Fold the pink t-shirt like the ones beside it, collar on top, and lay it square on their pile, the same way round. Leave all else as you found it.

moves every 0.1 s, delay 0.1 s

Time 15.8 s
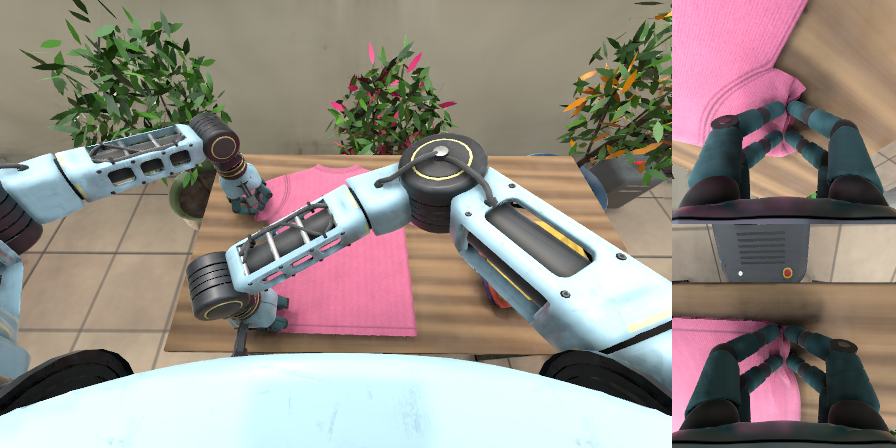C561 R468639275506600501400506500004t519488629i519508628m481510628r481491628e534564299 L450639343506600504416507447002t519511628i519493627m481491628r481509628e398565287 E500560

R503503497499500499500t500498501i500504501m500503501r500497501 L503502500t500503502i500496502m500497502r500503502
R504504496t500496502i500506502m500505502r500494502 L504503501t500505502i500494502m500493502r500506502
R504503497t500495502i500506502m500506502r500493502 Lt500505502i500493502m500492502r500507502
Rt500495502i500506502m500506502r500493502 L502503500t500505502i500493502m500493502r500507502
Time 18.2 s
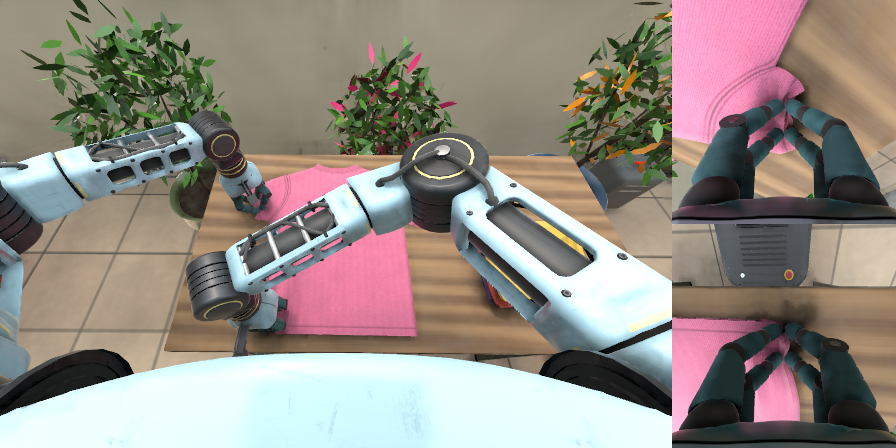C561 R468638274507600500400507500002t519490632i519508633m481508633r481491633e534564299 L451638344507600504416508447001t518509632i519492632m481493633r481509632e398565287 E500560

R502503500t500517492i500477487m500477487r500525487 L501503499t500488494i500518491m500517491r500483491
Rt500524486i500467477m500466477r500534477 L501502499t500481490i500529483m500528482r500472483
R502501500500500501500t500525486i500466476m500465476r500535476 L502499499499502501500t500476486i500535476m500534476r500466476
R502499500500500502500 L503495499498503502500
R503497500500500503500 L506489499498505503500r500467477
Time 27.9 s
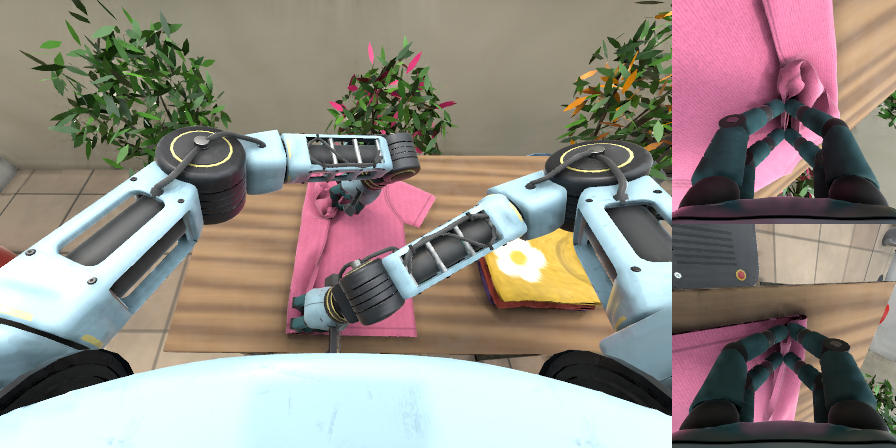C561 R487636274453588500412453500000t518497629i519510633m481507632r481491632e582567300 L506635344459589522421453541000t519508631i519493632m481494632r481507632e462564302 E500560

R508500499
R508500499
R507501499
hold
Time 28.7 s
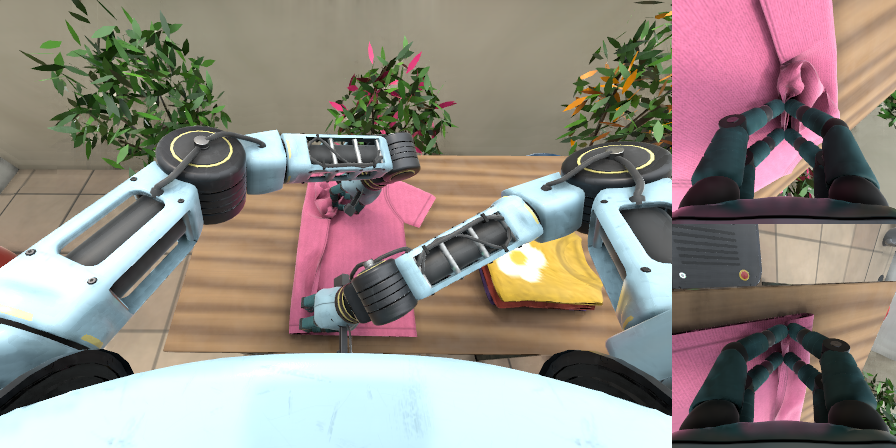C561 R491636274452588500412452500000t519497629i519510633m481506632r481491632e586566299 L505635344459589522421453541000t519508631i519493632m481494632r481507632e462564302 E500560

R502498499t500511493i500472482m500475484r500527483 L502499498t500484491i500525485m500524485r500476485
R504498499t500494499i500494493m500497495r500505494 L504499497t500501497i500504495m500502495r500497495
R505498499t500481502i500512498m500515499r500488498 L505498497t500514499i500486499m500485499r500514499
R505498499t500481503i500516499m500518500r500484499 L505498497t500517500i500482500m500481500r500517500
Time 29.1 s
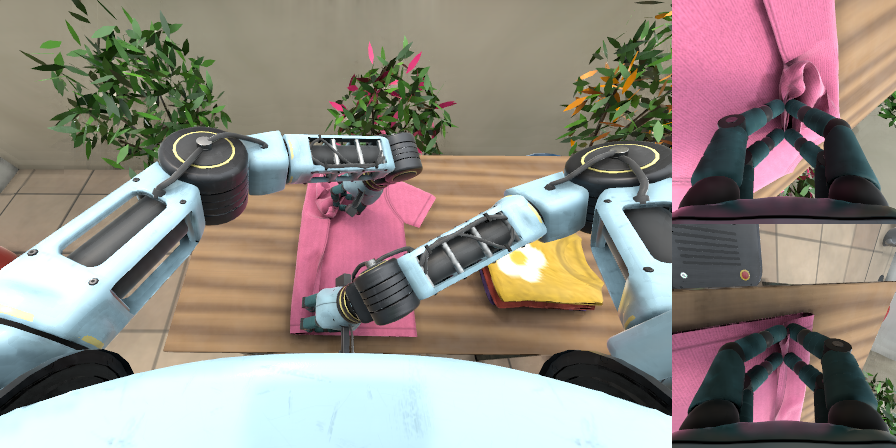C561 R492635274453588500412453500000t518495628i519510632m481507631r481491632e587566299 L506635344459589522421453541000t519509631i519493631m481493631r481508631e463564302 E500560

R504498499t500484502i500516501m500518501r500483501 L504498497t500515501i500482501m500482501r500517501
Rt500494500i500508500m500509500r500492500 Lt500506501i500491501m500491501r500508501e503497499
Rt500498500i500502500m500503500r500498500 Lt500501500i500497500m500498500
Lt500499500
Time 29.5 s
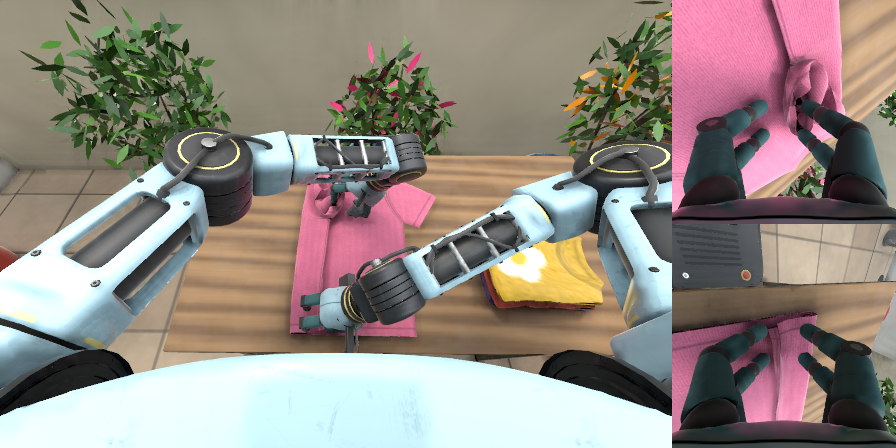C561 R494635274452588500412452500033t518475631i519525631m481525631r481475631e588565298 L508635343459588522421453541034t519525631i519476631m481475631r481524631e464564301 E500560

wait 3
R500498499500500498500t500502499i500496499m500496499r500503499 L499498498t500495500i500505500m500505500r500495500
R501496500500500496500t500508498i500487497m500487497r500512497 L499496498500500499500
R500493501501500494500t500503499i500495499m500495499r500504499 L500494499499500498500t500496499i500507498m500507498r500492498
R500490503501500492500t500509498i500487496m500488496r500512496 L500493499t500488496i500519493m500519493r500480493
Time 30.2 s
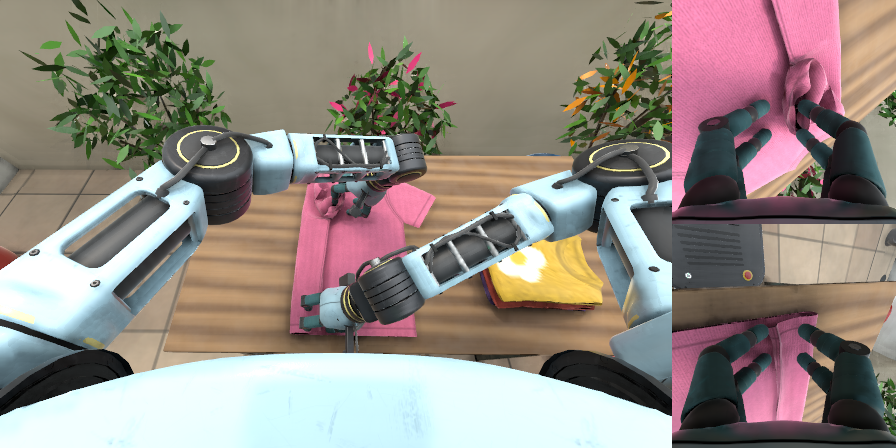C561 R494635274454589500411454500026t518478630i519520630m481521630r481479630e588565299 L508634343459589522421454541026t519521631i519479631m481479631r481521631e464563301 E500560

R500488504500500490500t500498502i500505502m500505502r500495502 L500491499499499498500t500496499i500505499m500505499r500494498
R502487506500500488500t500497502m500506502 L500488499499499497500t500503502i500495502m500495502r500505502
R506486507500500487500r500493503e484476509 L500487499498499496500
R510486509500501486500e488476507 L499486499498499496500t500504501i500494502
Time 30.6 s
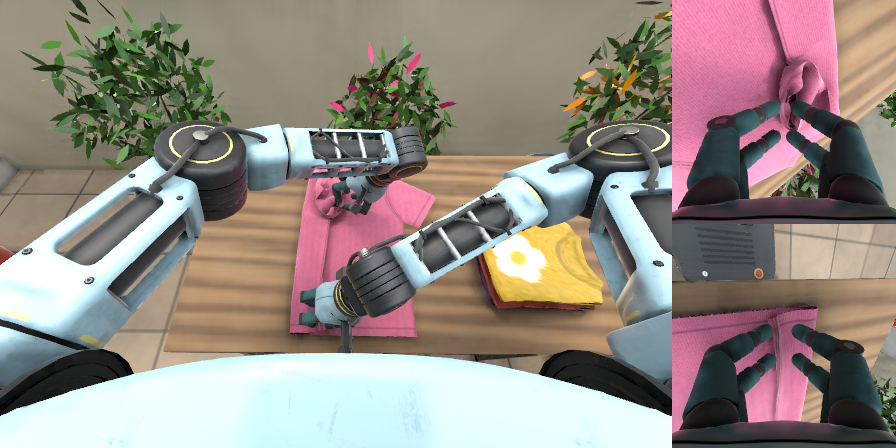C561 R495631275464593500407464500022t518480631i519518630m481518630r481481630e583560302 L508632343461590520420456541013t519516630i519487629m481487629r481512629e462562302 E500560

R515486513500503487500i500502500 L499487499498499496500
R520487518499506489500 L498487499498499496500
R526488522499507492500 L498488500498499496500
R530489526499508493500 L498488500498498496500
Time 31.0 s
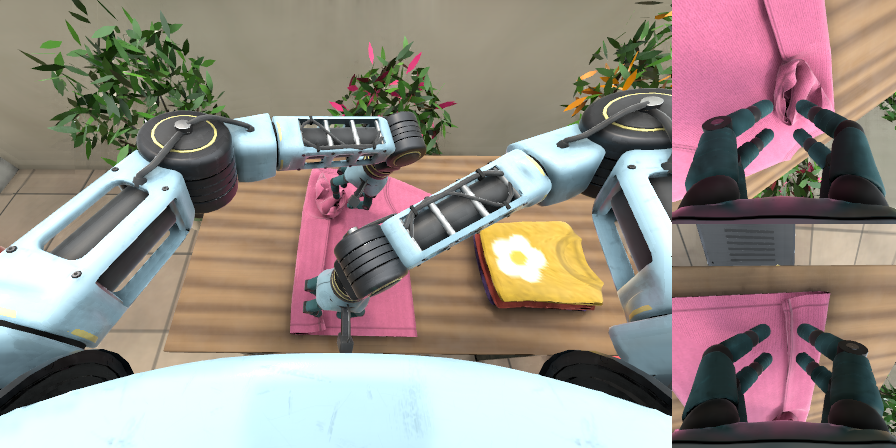C561 R500626280478598501402478503027t518478631i519522631m481522631r481478631e581552303 L509627343466592518417461541023t519520631i519481631m481481631r481519631e459559303 E500560

R534492528499508493500 L496489500498498496500
R536493530499508492500 L495490499498498496500
R539495532499508492500 L493491500498498496500
R542496534500508492500 L493492501498498496500
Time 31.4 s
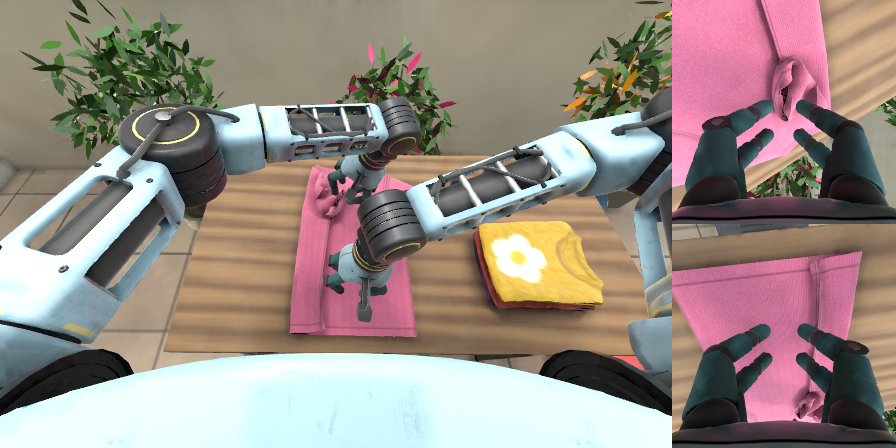C561 R511623290486599501402486513027t518478631i519522631m481522631r481478631e591548299 L507623343470594515415466540023t519520631i519481631m481480631r481519631e455558304 E500560

R543498536500508492500 L492493501498498496500
R544499537500508492500e524492483 L491494501498498497500
R542500539499508493500e519494485 L490495501498498497500
R540500541500508495500e516495486 L489495501498498496500
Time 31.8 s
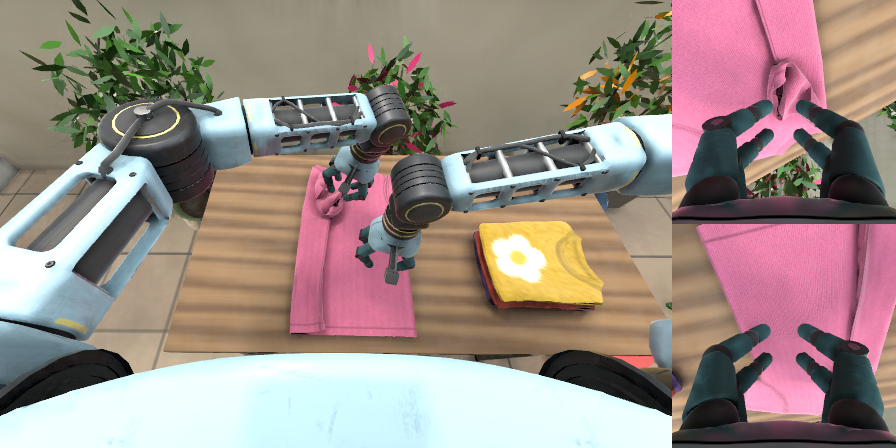C561 R526622302495600501403495522027t518478631i519522631m481522631r481478631e602545292 L505621343474596512412471539023t519520631i519481631m481480631r481519631e451557305 E500560

R538501540500509496500 L488495500498498496500
R537501538500509498500 L487496500498498496500e484496501
R534501536500509499500 L487497500498498496500
R532502536501509499500 L487497501499498496500
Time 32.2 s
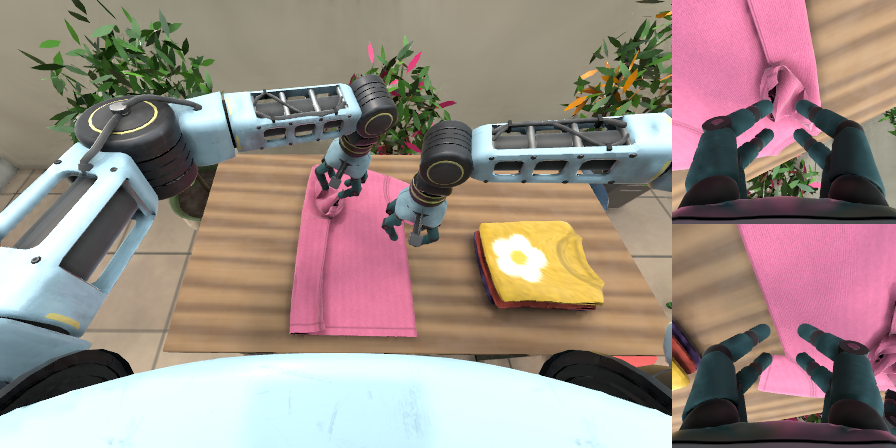C561 R539622314499600500405499531027t518478631i519522631m481522631r481478631e608544287 L502619344478597510411476538023t519520631i519481631m481480631r481519631e445556306 E500560

R530503536501510499500 L486498501498498496500
R529504535501510499500 L486497501498498496500
R527504533501509500500 L487498501498498496500
R524503531501508500500 L488498501499499497500
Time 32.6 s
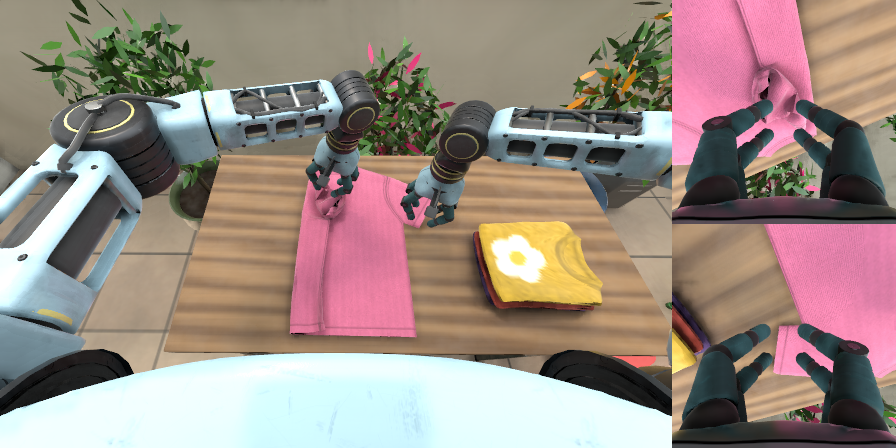C561 R551624329500600500410500543027t518478631i519522631m481522631r481478631e610545285 L497619344483598507408481536023t519520631i519481631m481480631r481519631e439556306 E500560

R520502526501507499500 L489498500499499497500
R516501522501506499500 L491498500499499498500
R513500517501504499500 L493499500
R510500512501503500500 L495499500499499499500
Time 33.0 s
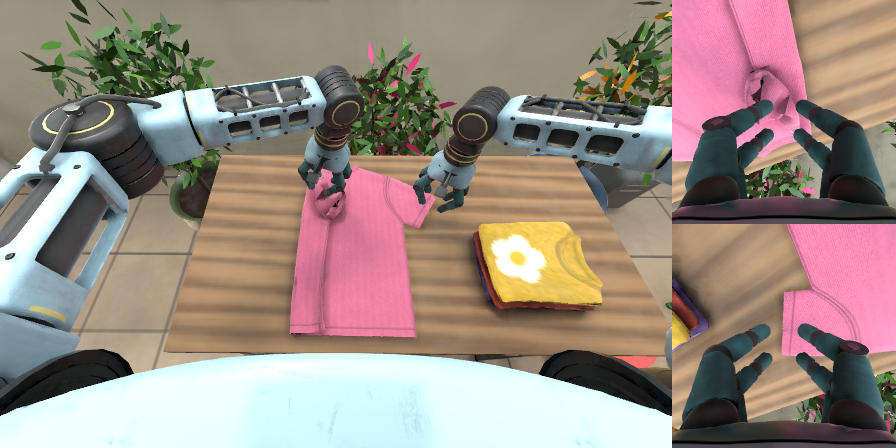C561 R559625339500600500414500551027t518478631i519522631m481522631r481478631e609547286 L494619345486599506407485535023t519520631i519481631m481480631r481519631e434557305 E500560

R506500506 L497499499
R502500502
hold
hold
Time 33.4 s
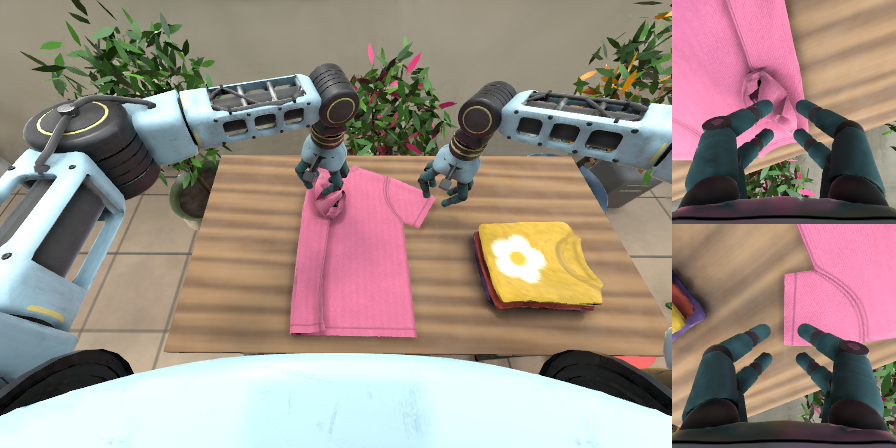C561 R562625342499600500415499553027t518478631i519522631m481522631r481478631e609547286 L493619345487599505407486534023t519520631i519481631m481480631r481519631e433557305 E500560

L501501499500501499500t500506500i500493500m500494500r500507500
R499499499 L504504499500503499500t500509500i500490500m500491500r500510500
L508507499499505498500m500492500
L511509499499506497500
L513512499499507496500
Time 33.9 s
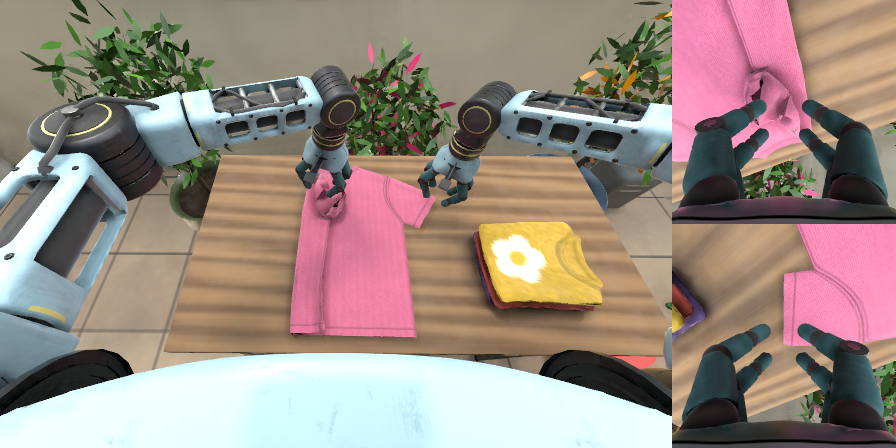C561 R562625342500600500415499553027t518478631i519522631m481522631r481478631e609547286 L494620345488599504408487537038t519527631i519473631m481473631r481527631e434557305 E500560

L512513499499508496500
L511515499499508496500
L510516499498507496500
L508518499498507496500
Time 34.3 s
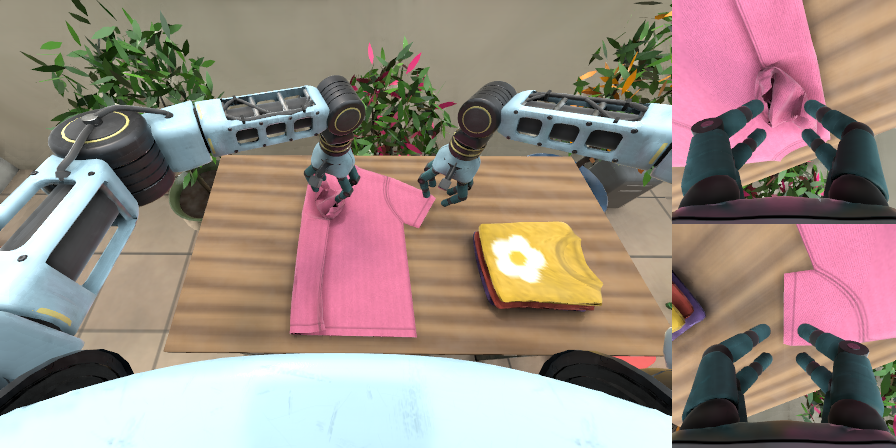C561 R562625342500600500415499553027t518478631i519522631m481522631r481478631e609547286 L499625345493600503411492545041t519529631i519471631m481471631r481529631e437560305 E500560

L506519499499506496500
L505522499499506496500
L503522499499504496500
L502519499499503497500
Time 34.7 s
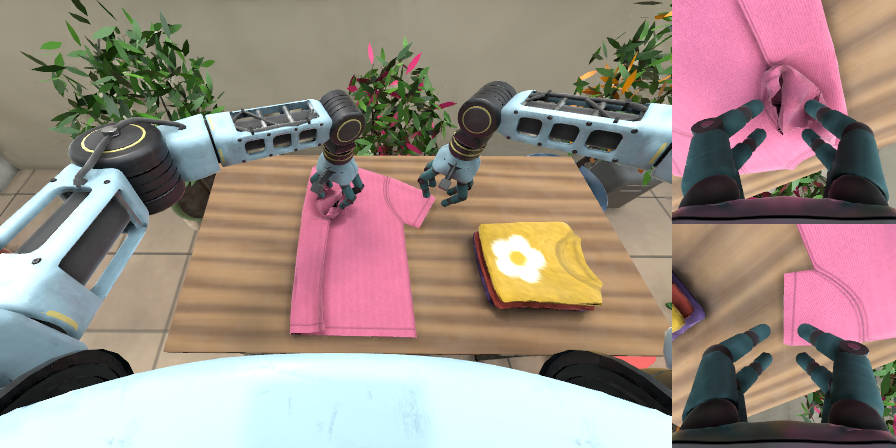C561 R562625342500600500415499553027t518478631i519522631m481522631r481478631e609547286 L502631345497600501414497552041t519529631i519471631m481471631r481529631e439564304 E500560

L500514499499502498500
L499508499
hold
hold
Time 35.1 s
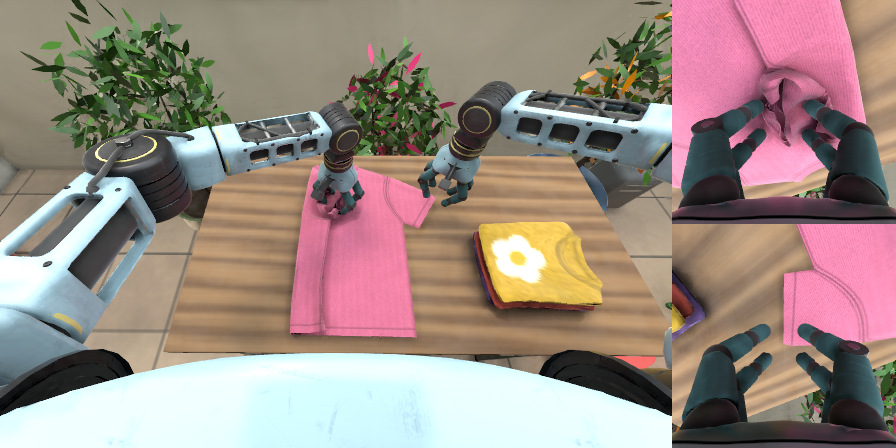C561 R562625342500600500415499553027t518478631i519522631m481522631r481478631e609547286 L502637345500600500416500554041t519529631i519471631m481471631r481529631e440567304 E500560

hold
hold
L500499500t500495500i500505500m500505500r500495500
L500499501
Lt500495500i500505500m500505500r500495500
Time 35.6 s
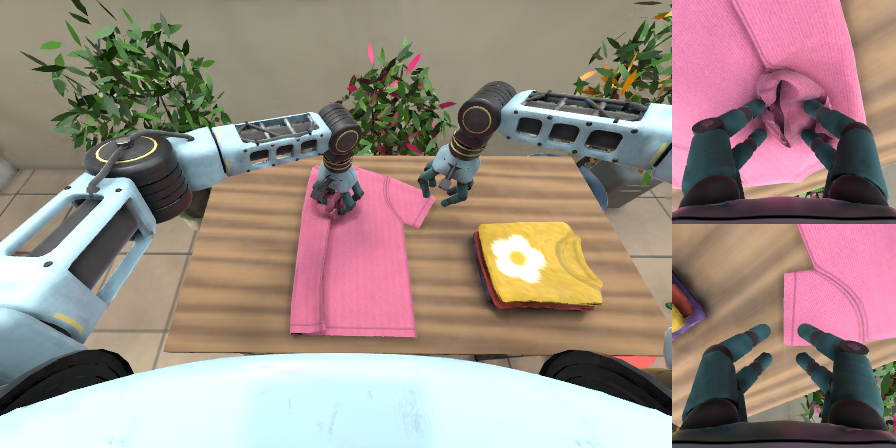C561 R562625342500600500415499553027t518478631i519522631m481522631r481478631e609547286 L502637345500600500416500555040t519528631i519472631m481472631r481528631e440567304 E500560

L500500500t500495500i500505500m500505500r500495500
Lt500495500i500505500m500505500r500495500
Lt500496500i500505500m500505500r500495500
L499499499t500496500i500505500m500505500r500495500
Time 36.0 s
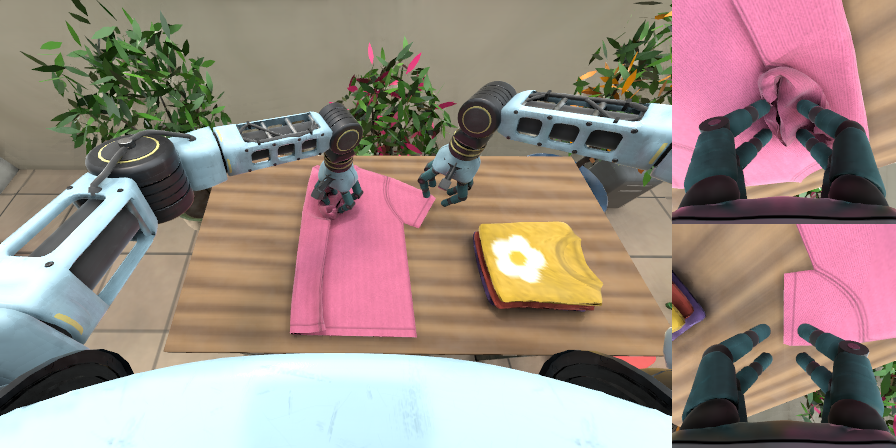C561 R562625342500600500415499553027t518478631i519522631m481522631r481478631e609547286 L503638346500600500416500555025t519520631i519479631m481479631r481521631e440567304 E500560

Lt500496500i500505500m500505500r500495500
Lt500496500i500505500m500505500r500495500
Lt500495500i500505500m500505500r500495500
Lt500495500i500505500m500505500r500494500
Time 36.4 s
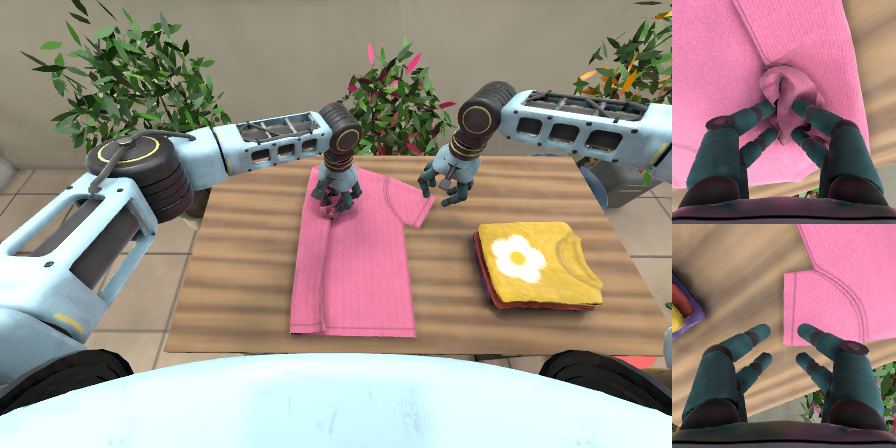C561 R562625342500600500415499553027t518478631i519522631m481522631r481478631e609547286 L503637346500600500416500555015t519515631i519484631m481485631r481516631e440567304 E500560

Lt500495500i500505500m500505500r500494500
L498498499501499500500t500495500i500505500m500505500r500494500
L497495499501498500500t500495500i500505500m500505500r500494500
L495490499500496500500t500495500i500505500m500505500r500494500
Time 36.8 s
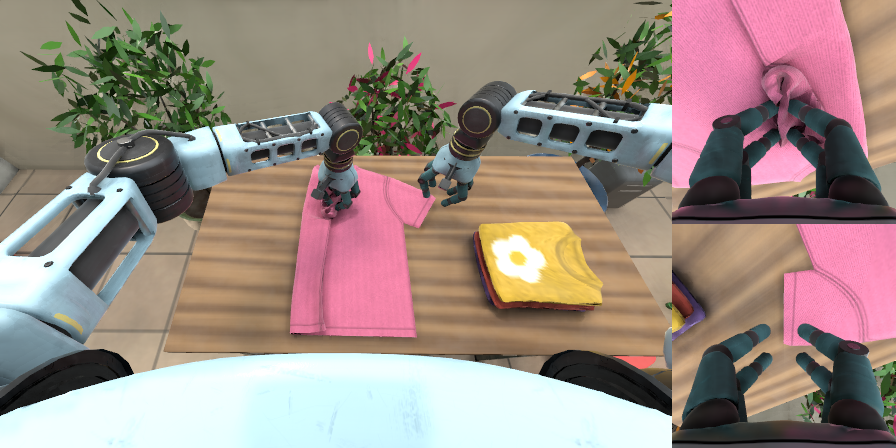C561 R562625342500600500415499553027t518478631i519522631m481522631r481478631e609547286 L502637346500600500416500554004t519509631i519489631m481490631r481510632e440567304 E500560

L492486499500493500500t500495500i500506500m500505500r500493500
L490482499500491500500t500494499i500507499m500506499r500492499e490490502
L489480499500490500500t500493499i500508499m500508499r500492498e489488502
L487478499500489500500t500495498i500508497m500507497r500491496
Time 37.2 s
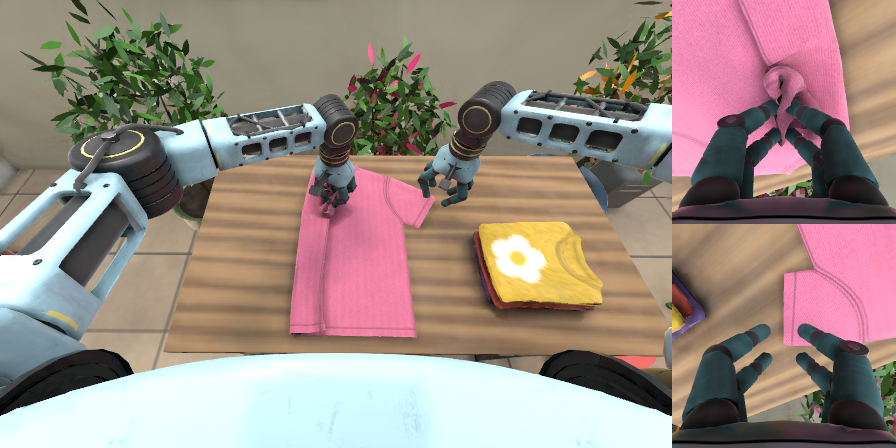C561 R562625342500600500415499553027t518478631i519522631m481522631r481478631e609547286 L500633345500600501412500548001t519507632i519490633m481491633r481508633e437565304 E500560

L486478498499488500500t500486493i500522489m500521489r500478488
L485479498500488500500t500478487i500533479m500532480r500466478
L484480498500488500500t500475484i500537474m500537475r500462473
L483481499500489500500
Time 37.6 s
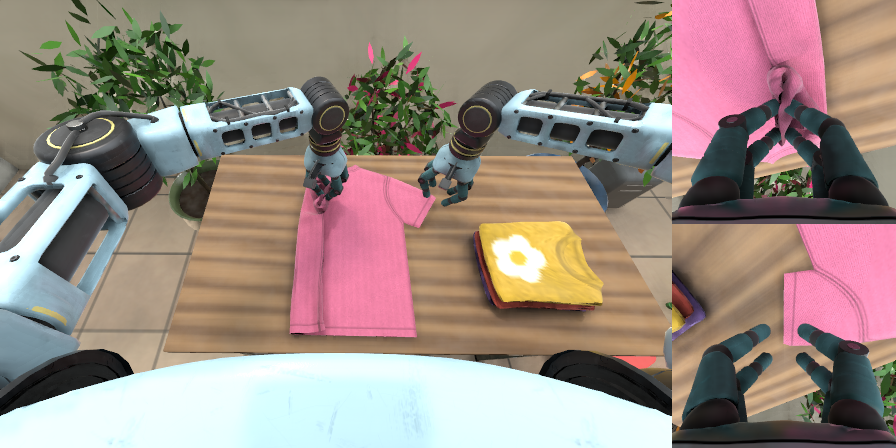C561 R562625342500600500415499553027t518478631i519522631m481522631r481478631e609547286 L496626345500600501407500536000t519506632i519491633m481491633r481508633e432561304 E500560

L482482500499488500500i500537475
L482483500499488500500m500536475
L481484499499488500500
L480484500500489500500t500475485
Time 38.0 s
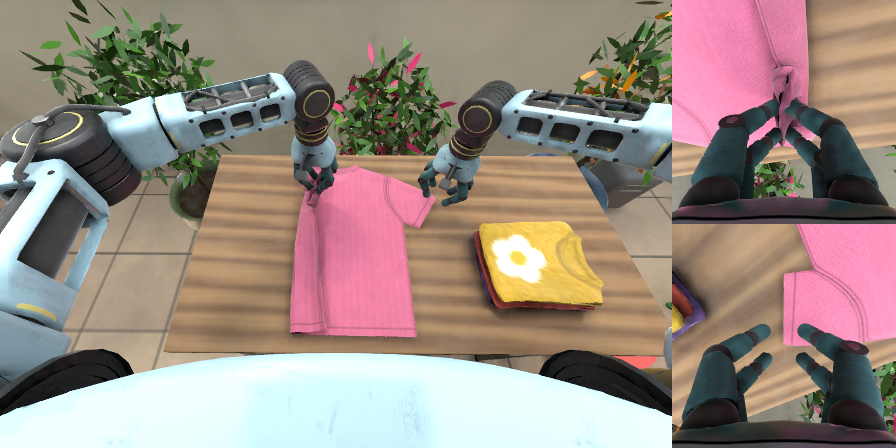C561 R562625342500600500415499553027t518478631i519522631m481522631r481478631e609547286 L490619345500600500402500520000t519507632i519491633m481492633r481508633e426559303 E500560

L479484500500489500500
L480486500500489500500
L482488499500490500500
L485491499500492500500
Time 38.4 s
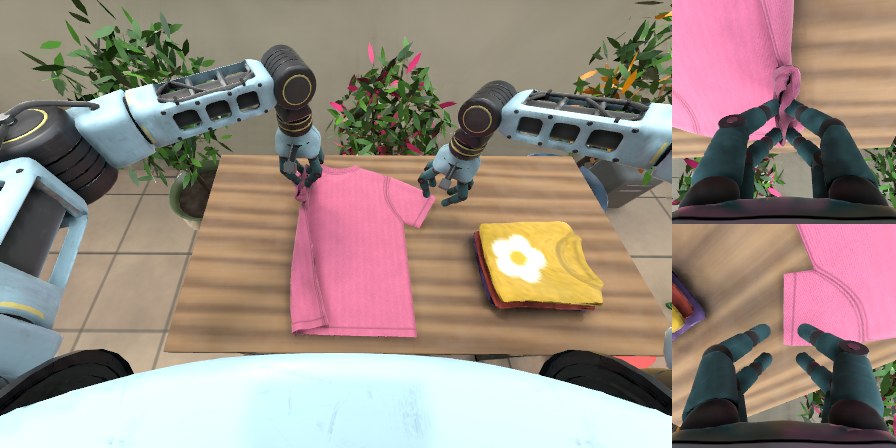C561 R562625342500600500415499553027t518478631i519522631m481522631r481478631e609547286 L484614346501600501400501509000t519506632i519491633m481492633r481508633e421557302 E500560

L489492499500494500500
L493495499500496500500
L496497499
hold
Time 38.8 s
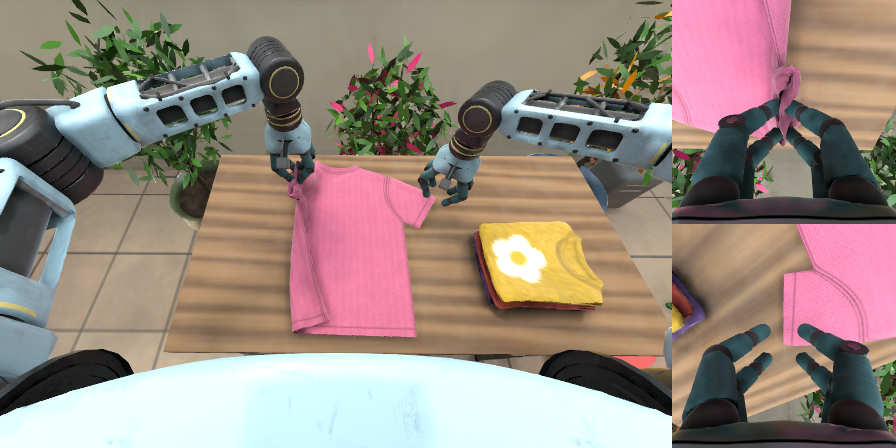C561 R562625342500600500415499553027t518478631i519522631m481522631r481478631e609547286 L479611346501600501400501500000t519506632i519491633m481492633r481508633e417556301 E500560

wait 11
L500500499
L502501498500501501500
L505504498500502503500
L508508496500504504500
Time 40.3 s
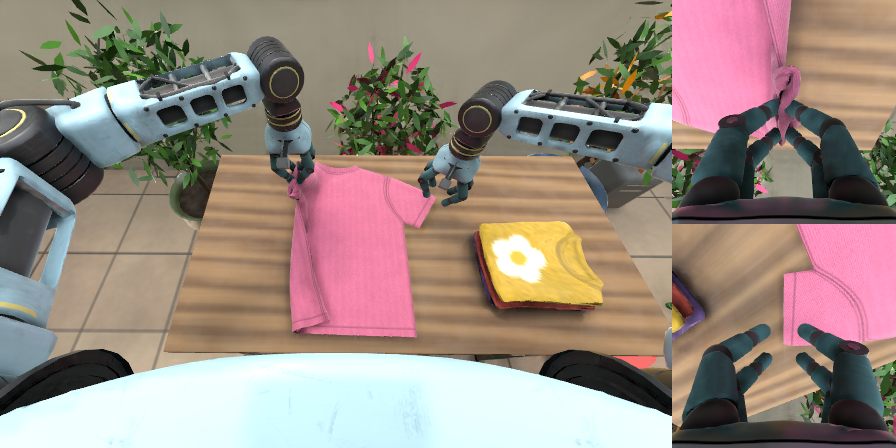C561 R562625342500600500415499553027t518478631i519522631m481522631r481478631e609547286 L480612345500600501400500501000t519506632i519491633m481492633r481508633e417556301 E500560

L512512495500505506500
L514515494500506507500
L516516495501507508500
L517517495501508508500e527501507
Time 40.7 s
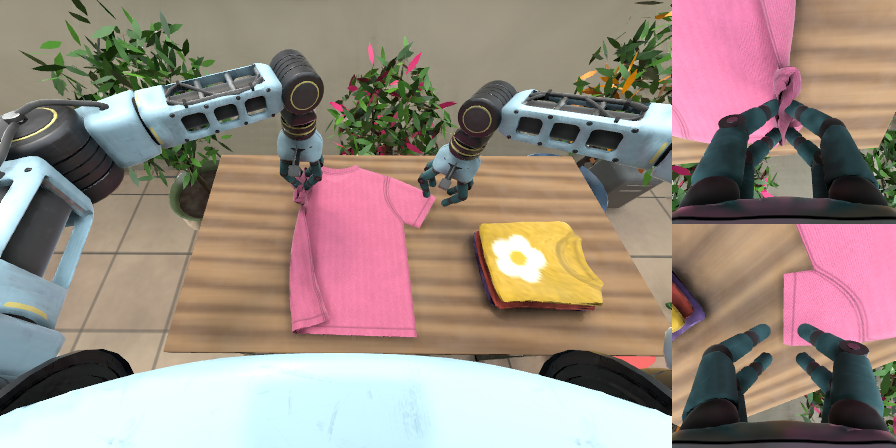C561 R562625342500600500415499553027t518478631i519522631m481522631r481478631e609547286 L484616344493600501400493507000t519506632i519491633m481492633r481508633e422557302 E500560

L518516495501508508500
L517516496501508508500
L516516496502508508500
L515517495502508508500
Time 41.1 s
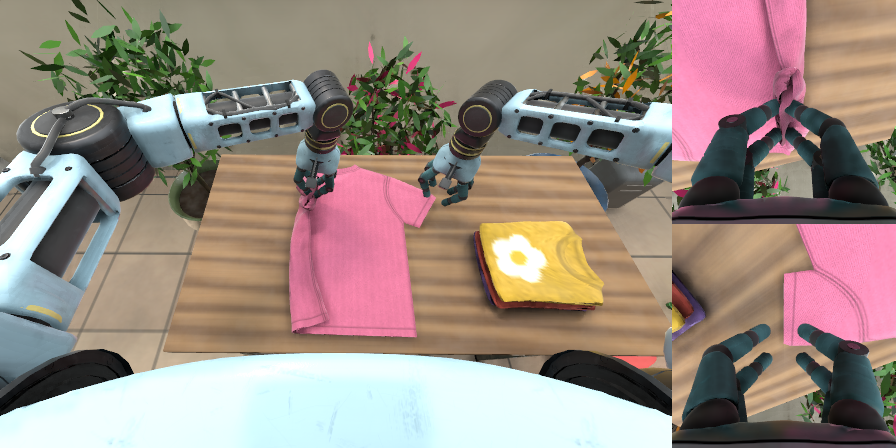C561 R562625342500600500415499553027t518478631i519522631m481522631r481478631e609547286 L489622343483598503403483516000t519507632i519491633m481492632r481508633e432557305 E500560

L515517495502508508500
L515518496503507509500
L516517497503507509500
L515516497503507508500
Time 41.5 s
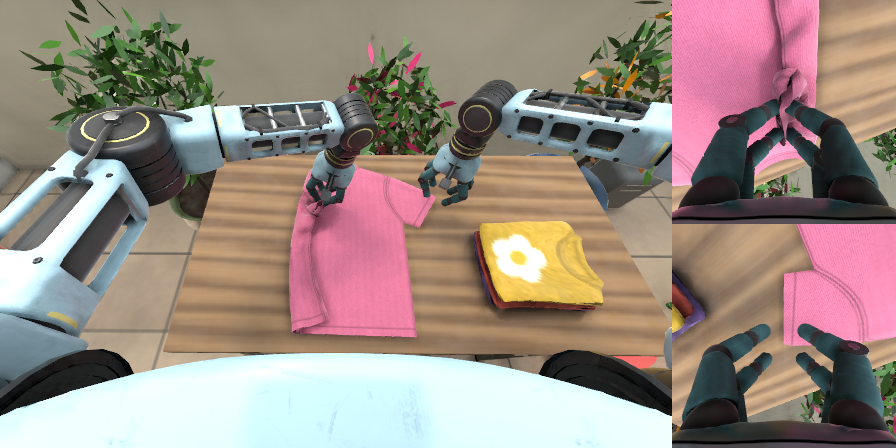C561 R562625342500600500415499553027t518478631i519522631m481522631r481478631e609547286 L495628342473596507407472525000t519507632i519491633m481492632r481508633e441559305 E500560

L514514496502507507500
L511511496502505505500
L507508497502504504500
L504504498
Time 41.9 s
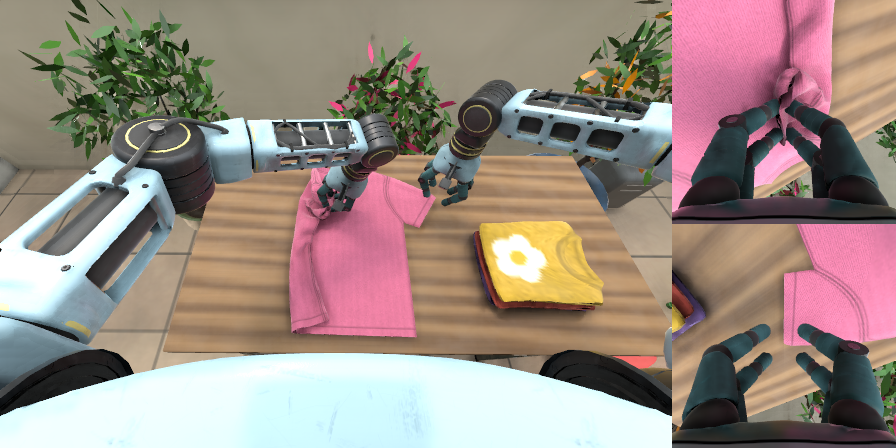C561 R562625342500600500415499553027t518478631i519522631m481522631r481478631e609547286 L499633341466593511412464530000t519507632i519491633m481492632r481508633e451562304 E500560

L501502499
hold
hold
hold
hold
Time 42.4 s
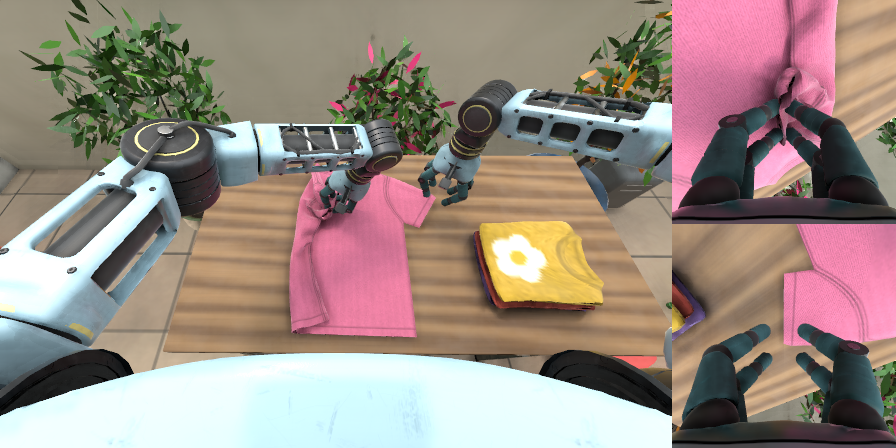C561 R562625342500600500415499553027t518478631i519522631m481522631r481478631e609547286 L500634341465593512413463531000t519507632i519491633m481492632r481508633e453563304 E500560

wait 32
L500499499499500499500t500478487i500533478m500532479r500466477
L500499500499501497500t500492494i500516490m500515490r500483489
L501500501498502494500t500509498i500495497m500494497r500506496
L502499501497502491500t500515499i500487499m500486499r500514498
L503499502496502490500t500516500i500484500m500484500r500516499
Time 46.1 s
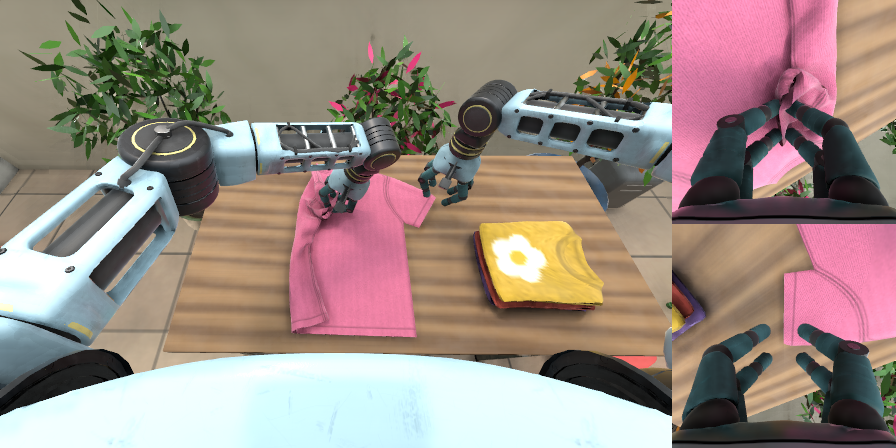C561 R562625342500600500415499553027t518478631i519522631m481522631r481478631e609547286 L500634342468594511412466533001t519509630i519491631m481491631r481508632e451563304 E500560

L502497503496502490500t500509501i500489501m500489501r500511501
L503495504496503490500t500502500i500496500m500496500r500504500
L503493505496503489500
L503491506496503489500t500499500m500501500
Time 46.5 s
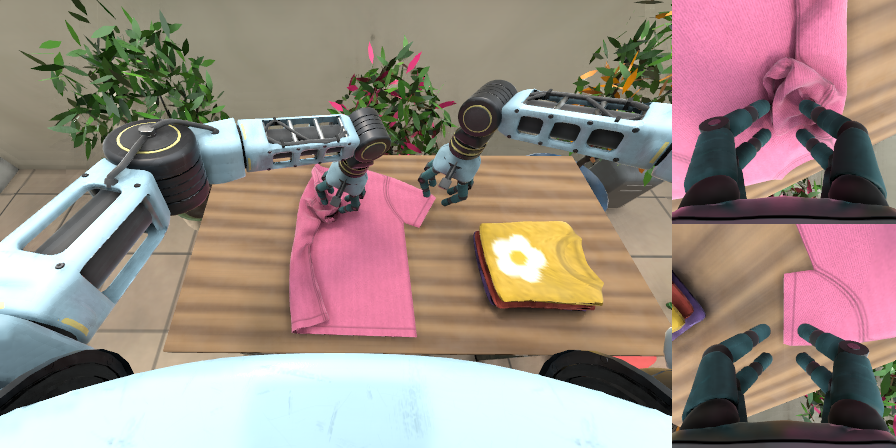C561 R562625342500600500415499553027t518478631i519522631m481522631r481478631e609547286 L502633343479598508410478536029t519523631i519477631m481477631r481522631e447563304 E500560

L502490507496502490500
L502488507496502490500
L501488507496502490500
L500489506497502492500
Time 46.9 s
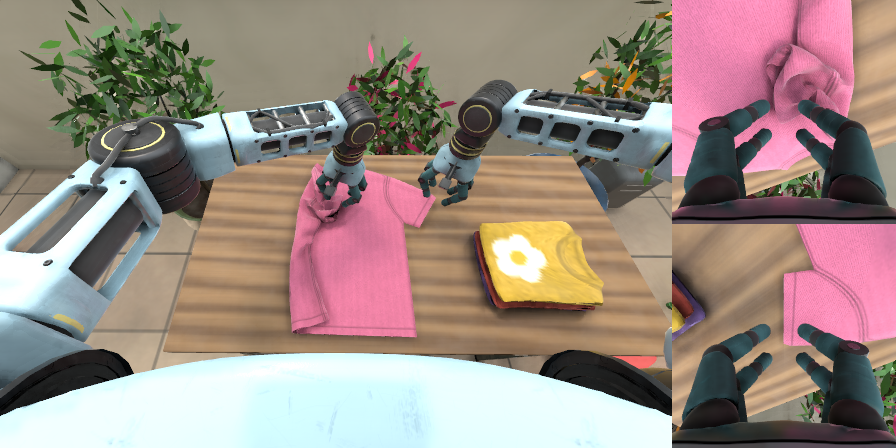C561 R562625342500600500415499553027t518478631i519522631m481522631r481478631e609547286 L504630345492600503409491540028t519522631i519478631m481478631r481522631e444563305 E500560

L500491504498502494500
L500494502499501496500
hold
hold
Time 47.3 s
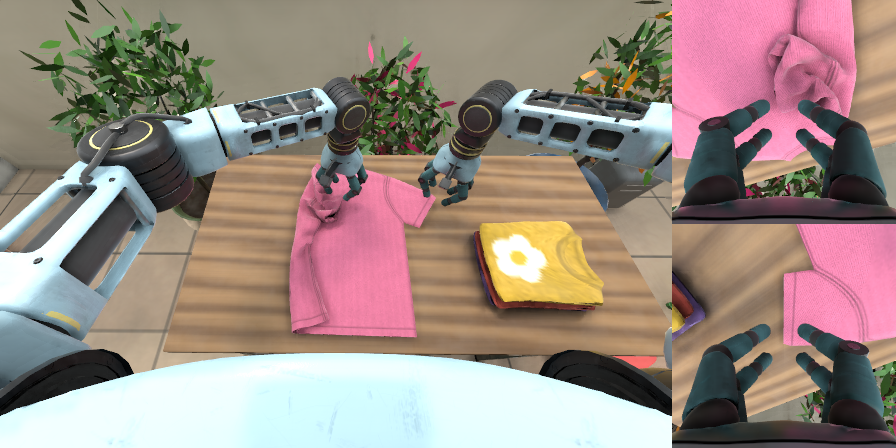C561 R562625342500600500415499553027t518478631i519522631m481522631r481478631e609547286 L504627347500600500409500542028t519522631i519478631m481478631r481522631e442563305 E500560

hold
L499500500501499500500i500501500r500499500
L498501500502499499500t500496499i500507498m500507498r500493498
L498503501504497499500t499500500i500501500m500501500r500499500
L498504502505496498500t500495499i500508498m500508498r500492498e495500500
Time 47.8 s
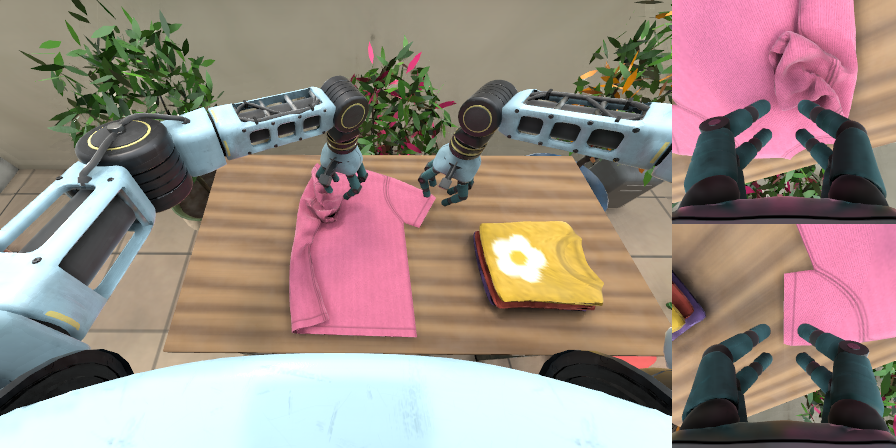C561 R562625342500600500415499553027t518478631i519522631m481522631r481478631e609547286 L504627348501600500409501541026t519521631i519479631m481479631r481520631e441563305 E500560

L499505503506495498500t500501501i500499501m500498501r500502501e494500499
L498505504507495497500t500496499i500506499m500505499r500495499e493500500
L498506503507495497500t500501501i500497501m500497501r500503501
L498507502507495497500
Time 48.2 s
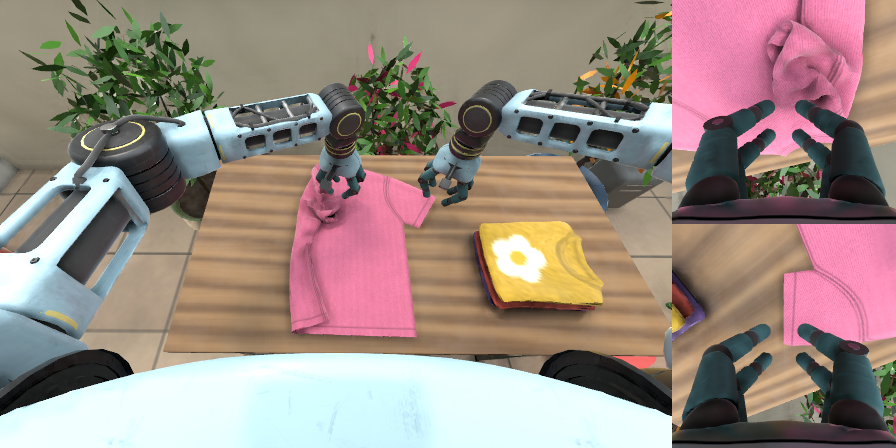C561 R562625342500600500415499553027t518478631i519522631m481522631r481478631e609547286 L504629349503600506407500537020t519519631i519483630m481483630r481517630e439563305 E500560

L498508501507495498500
L498510501507495498500t500501500
L499512500506496498500
L499513499506496498500
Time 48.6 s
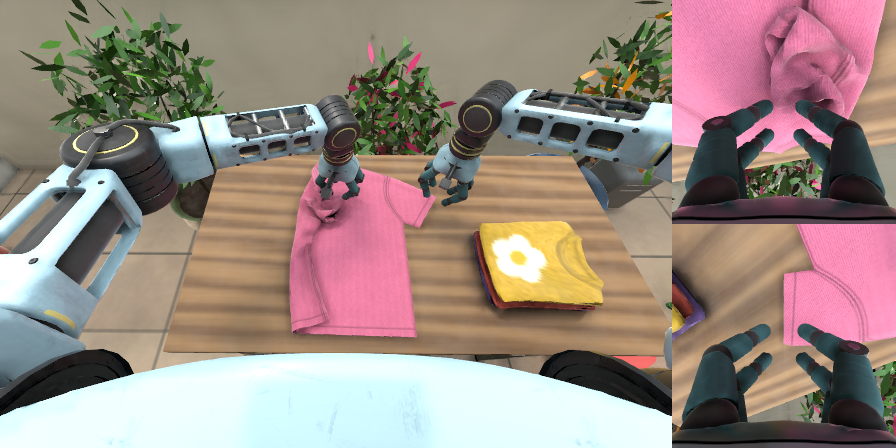C561 R562625342500600500415499553027t518478631i519522631m481522631r481478631e609547286 L504632350505599516405500531023t519520631i519481631m481481631r481519631e436564304 E500560

L499512499505496498500
L499509499504497498500
L499505499
hold
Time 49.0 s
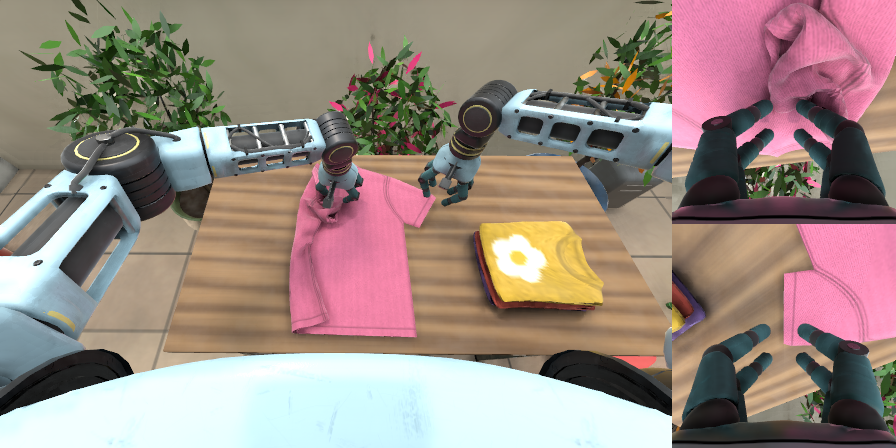C561 R562625342500600500415499553027t518478631i519522631m481522631r481478631e609547286 L504636351506597522404500526023t519520631i519481631m481481631r481519631e435566303 E500560

L499500499501500500500
hold
hold
Lt500495500i500505500m500504500r500496500
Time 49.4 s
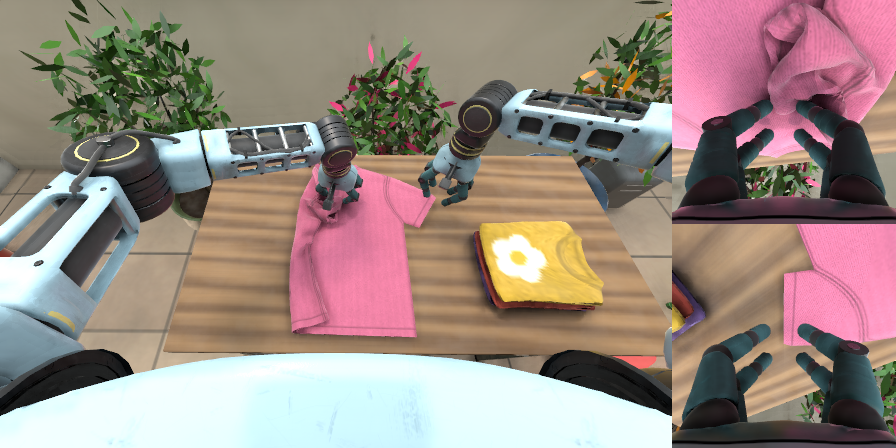C561 R562625342500600500415499553027t518478631i519522631m481522631r481478631e609547286 L504637351506597523403500526023t519520631i519481631m481481631r481519631e434566303 E500560

hold
Lt500495500i500505500m500504500r500496500
Lt500495500i500505500m500504500r500496500
Lt500495500i500505500m500504500r500496500
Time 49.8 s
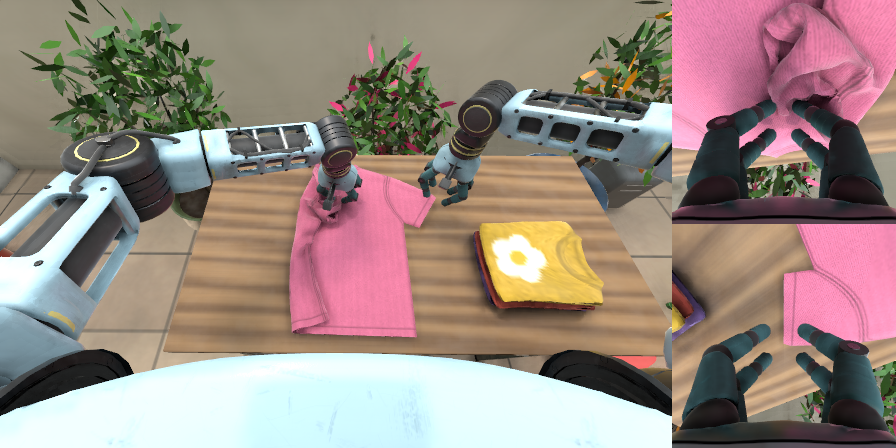C561 R562625342500600500415499553027t518478631i519522631m481522631r481478631e609547286 L504637351506597524403500526014t519515631i519485631m481484631r481516631e434566303 E500560

Lt500495500i500505500m500504500r500496500
Lt500495500i500505500m500504500r500496500
Lt500495500i500505500m500504500r500496500
Lt500494500i500505500m500504500r500496500
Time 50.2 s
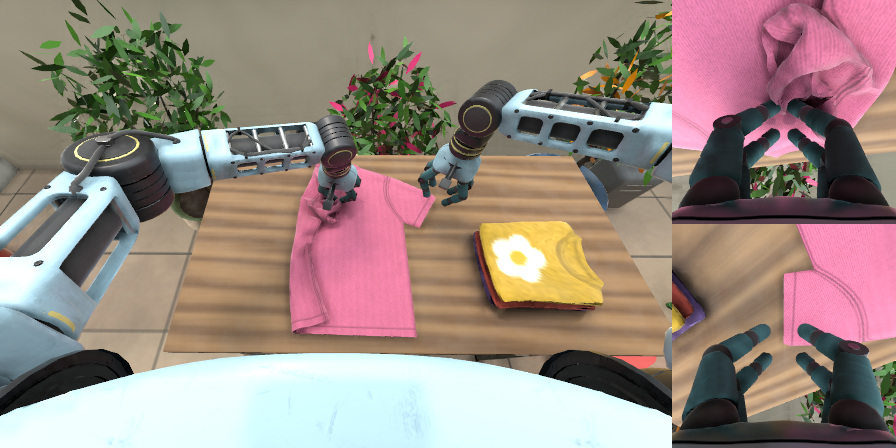C561 R562625342500600500415499553027t518478631i519522631m481522631r481478631e609547286 L504637351506597524403500526004t519510631i519490631m481489631r481511631e434566303 E500560

Lt500494499i500506499m500504500r500496500
Lt500495499i500507499m500504500r500496500
Lt500498499i500503499m500504501r500496501
Lm500505500r500495500
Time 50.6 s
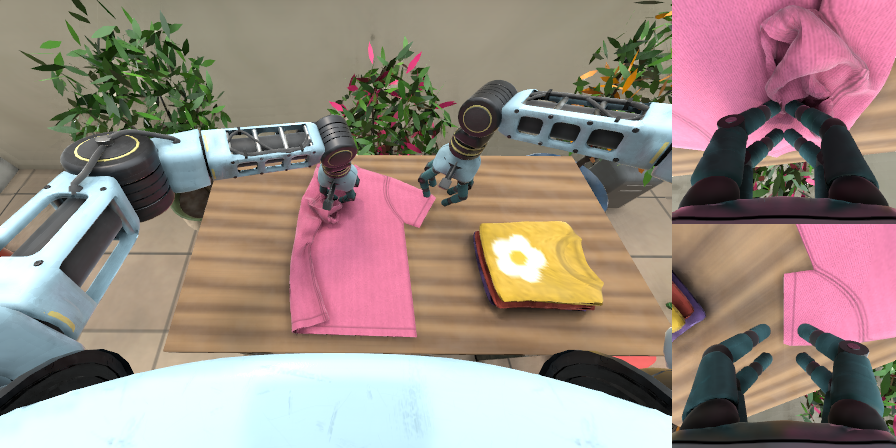C561 R562625342500600500415499553027t518478631i519522631m481522631r481478631e609547286 L504636351506597523403500526001t519508632i519491633m481493631r481507631e434566303 E500560

Lm500506499r500494499
Lt500493497i500511495m500508496r500492496
L499497499t500484492i500523488m500520488r500480488
L498493499500499500500t500477487i500533479m500530479r500470479
L496488499t500476485i500535476m500532477r500468477
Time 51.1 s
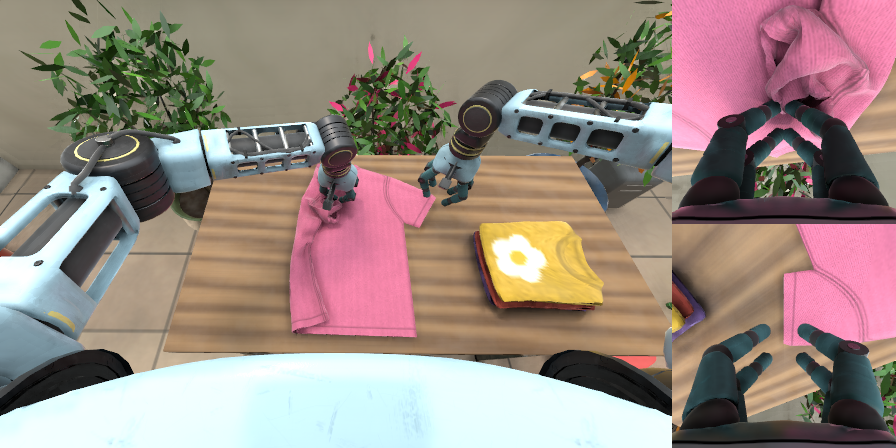C561 R562625342500600500415499553027t518478631i519522631m481522631r481478631e609547286 L504636351506597523403500526000t519507632i519491632m481495632r481505632e434566303 E500560

L494484500500498500500
L493479500500498500500
L492477501500497499500
L491475500500497500500
